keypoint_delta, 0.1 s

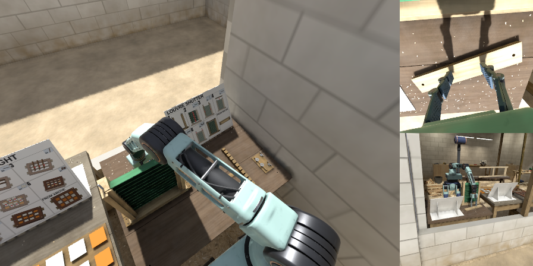R -288 899 432, -7 99 7, -71 0 -70, 74. Base. Camera 948, 1 79 61, 100 -1 0

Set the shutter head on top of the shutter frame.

R484487515519503482501499489 B500500500
